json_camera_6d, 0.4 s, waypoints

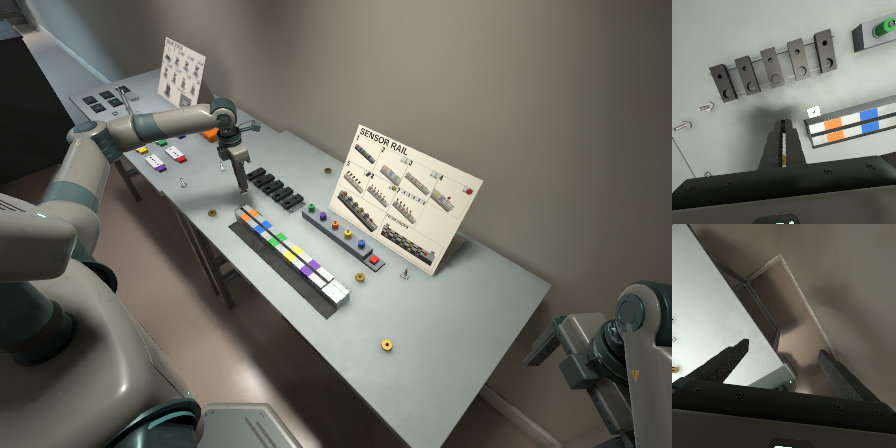R 334 277 520, 1 70 71, 7 71 -70, 128. L -314 -133 1153, 2 70 72, 60 57 -57, 6. Base. Camera 814, -1 -70 -71
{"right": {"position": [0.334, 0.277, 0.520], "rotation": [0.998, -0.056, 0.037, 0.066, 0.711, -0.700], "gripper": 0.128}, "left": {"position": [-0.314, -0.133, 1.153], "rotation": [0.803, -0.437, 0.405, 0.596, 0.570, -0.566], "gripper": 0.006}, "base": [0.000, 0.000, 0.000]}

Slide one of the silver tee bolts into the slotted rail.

{"right": {"position": [0.335, 0.278, 0.520], "rotation": [0.998, -0.056, 0.037, 0.066, 0.711, -0.700], "gripper": 0.128}, "left": {"position": [-0.217, -0.055, 1.059], "rotation": [0.982, -0.143, 0.126, 0.190, 0.699, -0.689], "gripper": 0.000}, "base": [0.000, 0.000, 0.000]}
